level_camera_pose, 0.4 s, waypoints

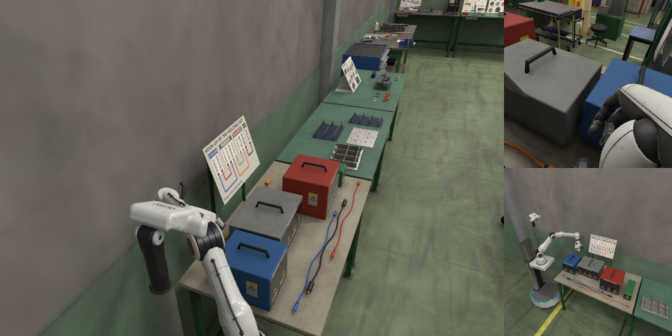R -226 1104 1282, 3 90 44, 96 10 -27, 23, tips 24 36 155, 24 98 156, 9 62 106, -14 57 94, -30 55 85. Base. Camera 1318, -1 52 85, 100 3 0
R443776571503590544596510473023t500500500i500500500m500500500r500500500l500500500 B500500500

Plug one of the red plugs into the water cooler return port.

R442812579502589545596511474023r500500501
